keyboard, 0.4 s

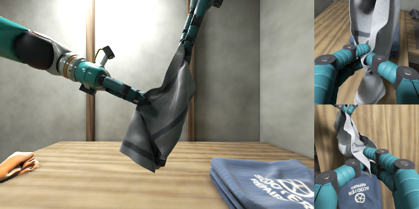R 78 -159 279, -31 92 25, 8 -24 97, 0, tips 0 -6 146, 12 3 148, -12 4 147. L -45 -17 274, 89 42 19, 21 1 -98, 0, tips 0 4 144, 12 -3 145, -12 -7 146. Base. Head 0 0. Camera 1111, 0 0 100, 100 0 0

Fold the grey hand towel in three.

R> a28 r23 k1 l16 L> d27 f20 w1 i1 l7
